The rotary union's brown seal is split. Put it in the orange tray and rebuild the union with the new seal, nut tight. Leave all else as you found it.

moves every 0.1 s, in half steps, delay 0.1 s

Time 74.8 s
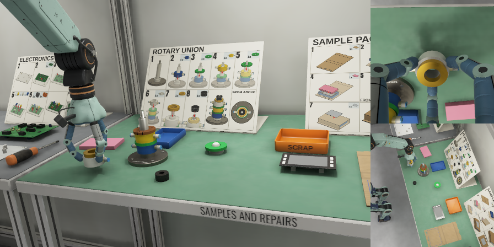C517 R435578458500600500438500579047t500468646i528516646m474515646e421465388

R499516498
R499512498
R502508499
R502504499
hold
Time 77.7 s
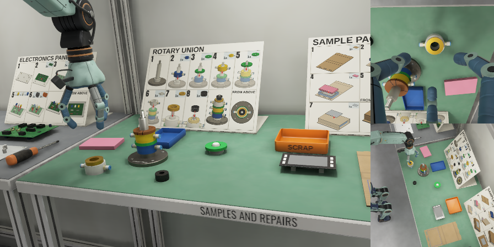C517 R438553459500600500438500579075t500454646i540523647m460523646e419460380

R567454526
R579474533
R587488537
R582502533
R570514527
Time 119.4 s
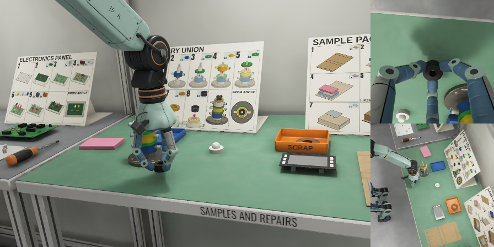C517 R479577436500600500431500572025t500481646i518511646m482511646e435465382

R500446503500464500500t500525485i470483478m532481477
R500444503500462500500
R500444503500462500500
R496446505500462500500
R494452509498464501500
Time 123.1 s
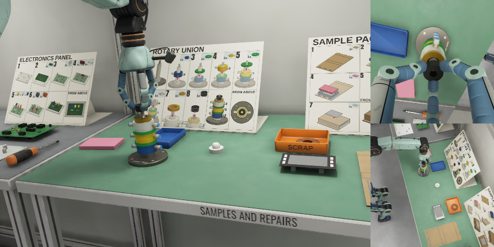C517 R468550471500600499436500423024t500482645i518511646m482512646e432471394

R500506500
R500506500
R500504500
R500502500
hold
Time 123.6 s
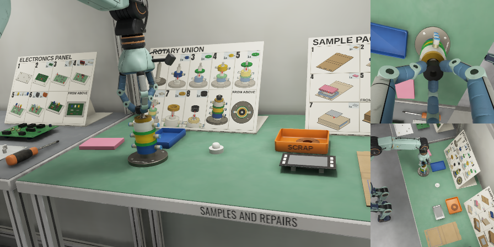C517 R468552471500600499436500423024t500482645i518511646m482512646e432471394

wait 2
R500502500
R500504500
R500506500
R499504498
R499504498
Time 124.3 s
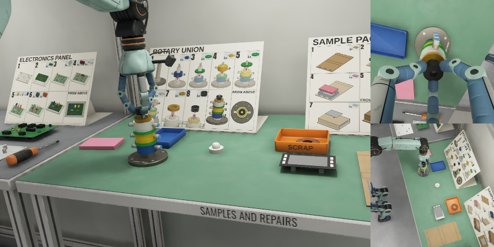C517 R468553470500600499436500423024t500482645i518511646m483512646e432472394

R500504500
R500504500i469485479m532481476
R500504500
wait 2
R499504498500516500500
R499504498500532500500
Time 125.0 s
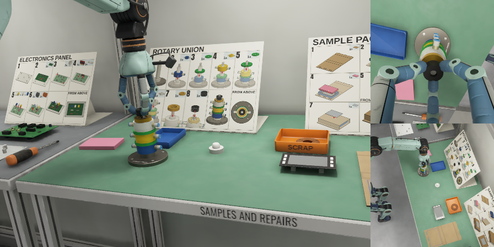C517 R468553470500600499436500423024t500482645i518511646m483512646e432472394

R500504500500540500500
R498504501500540500500
R498504501500540500500i470486480m531481477
R498504501500540500500
R498504501500540500500
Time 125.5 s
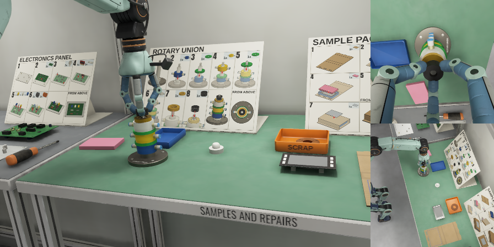C517 R468553470500600500414500448024t500482645i518511646m483512646e432472394

R498504501500540500500i468485479
R498504501500540500500
R497504500500540500500
R497504500500540500500
R498504501500540500500
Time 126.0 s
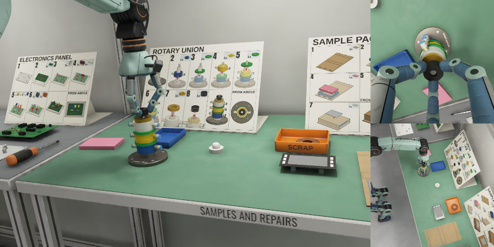C517 R468553470500600500401500483024t500482645i518511646m483512646e432471394

R498504501500540500500
R498504501500540500500
R498504501500540500500
R498502501500540500500
R498504501500540500500
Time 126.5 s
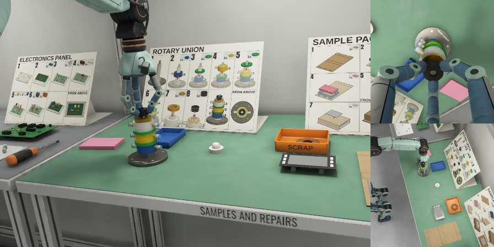C517 R468553470500600500402500519024t500482645i518511646m483512646e432471393

R497504502500538500500
R498502504500538500500
R500502503500540500500
R500502503500540500500
R498502504500540500500
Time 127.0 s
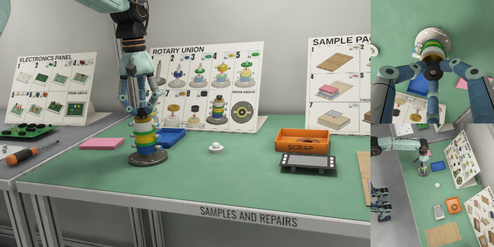C517 R468553470500600500415500553024t500482646i518511646m483512646e432471393

R498502504500540500500
R498502504500538500500
R498502504500524500500
hold
Rt501525486i468487479m531481477
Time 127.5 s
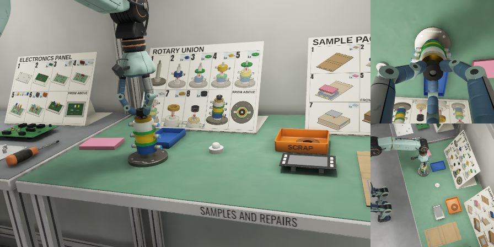C517 R468553470500600500436500577024t500482646i518511646m483512646e432471393

hold
hold
hold
R498502504500504500500
R498502504500514500500
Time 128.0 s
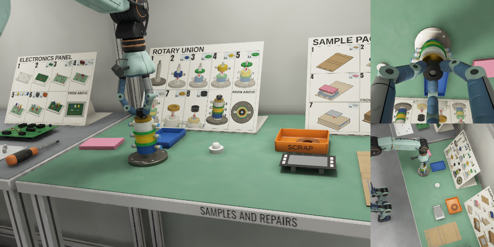C517 R468553470500600500436500577024t500482646i518511646m483512646e432471393

R498502504500530500500
R498502504500558500500
R498502504500582500500
R499502506500594500500
R501502504500600500500
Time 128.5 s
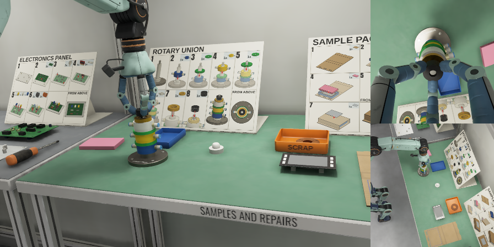C517 R468553470500600500472500596024t500481646i517511646m482511646e432471394

R501502504502604499500
R501502504502604499500
R502502506500604500500
R502504506500604500500
R503504505500602500500
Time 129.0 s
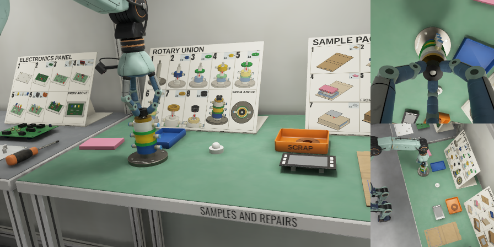C517 R467554470500600500562500579024t500481646i517511646m482511646e432471394

R503502505502602499500t501525486i470486480
R503504505502604499500
R503504505500602500500
R502502503500604500500
R502502503499604498500
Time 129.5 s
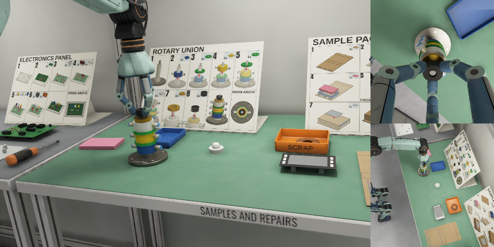C517 R467554470500600500600500496024t500481646i517511645m482511646e432472394

R501502502500604497500
R501502502502602499500
R501502502500602500500
R501502502500602500500
R500502500500598500500
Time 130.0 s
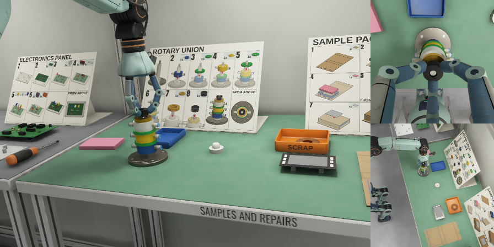C517 R467554471500600500554500416024t500482646i517512646m482512646e432472394

R500502500500590500500t501524486i470485481m533482477
R500502500500568500500
R500502500499544498500
R500502500499522498500
Rt501524486i469485479
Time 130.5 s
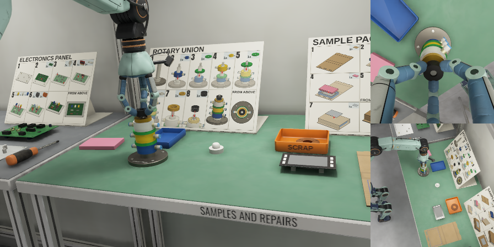C517 R467554471500600499483499401024t500482645i518511646m483513646e432472394

Rt501524487
Rt501524487
Rt501518490i475489486m525485484
Rt500506497i491496496m509494496
R499502498t500499500i501500500m499500500
Rt500497500i502501500m498502500
Rt500496500i504503500m496503500
Rt500492500i506504500m493503500
Rt500492500i505503500m494501500
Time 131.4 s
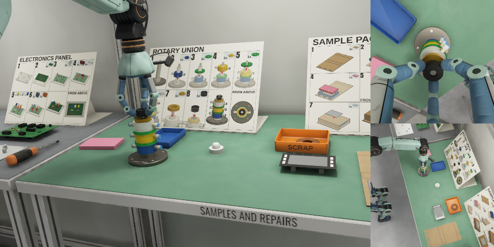C517 R467554470500600499482499402031t500478646i521513646m480514646e432472394

Ri503501500
Rt500498500m499499500
hold
Rt500500501
hold
R500500500500498500500
R500500500500484500500
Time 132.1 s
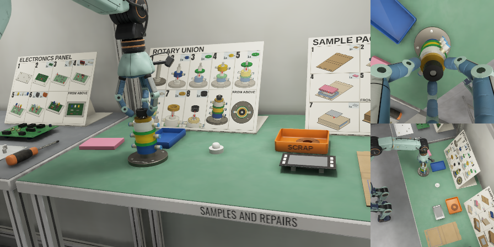C517 R467554470500600499483499402042t500471647i525515646m475515646e432472394

R500500500500468500500
R500500500500440500500
R501500502501416502500
R500500500501402502500
R500500500500396500500
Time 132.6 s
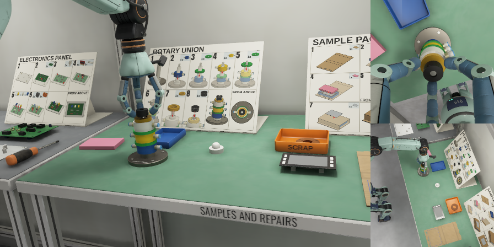C517 R467554471500600500534500406042t500471647i525515646m475515646e432472394

R500500500500396500500
R500500500500394500500
R500500500500394500500
R500498500500392500500
R500500500500394500500
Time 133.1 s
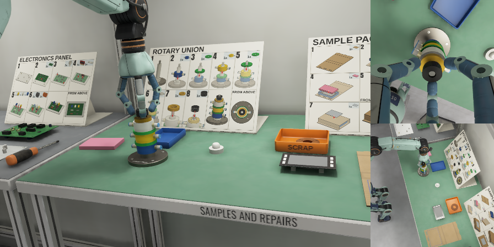C517 R467554471500600500597500477042t500471647i525515646m475515646e432472394

R500500500500394500500
R500500500500394500500
R500500500498394501500
R500500500498394501500
R500500500500396500500
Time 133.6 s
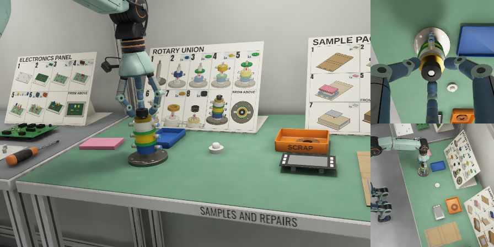C517 R467554471500600500572500569042t500471647i525515646m475515646e432472394

R499500498500394500500
R500500497500394500500
R500502500500394500500
R501500502500394500500
R498500501498394501500
